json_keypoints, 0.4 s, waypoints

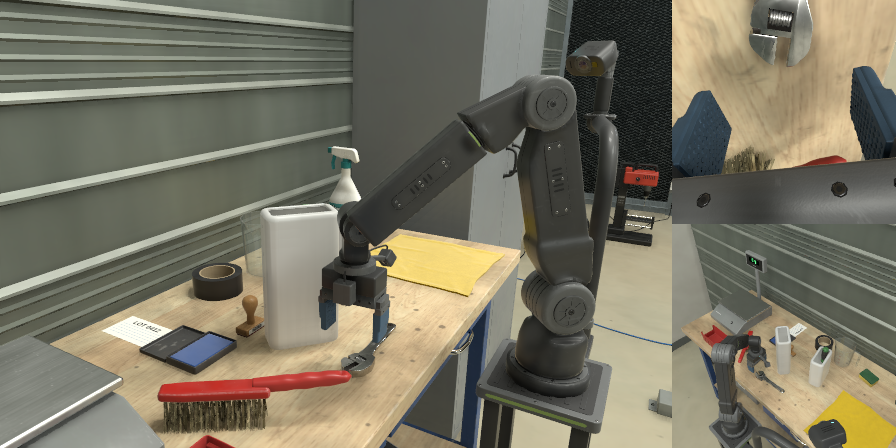R 291 155 92, 0 1 -100, -100 -7 0, 84. Camera -98 863 520, 49 -82 -29, -86 -52 1
{"arm": {"points": [291.8, 153.8, 212.3, 343.2, 158.8, 92.1, 239.3, 151.5, 92.5]}}

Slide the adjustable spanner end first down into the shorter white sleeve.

{"arm": {"points": [291.0, 153.0, 155.3, 342.8, 157.1, 35.3, 239.0, 148.9, 35.3]}}
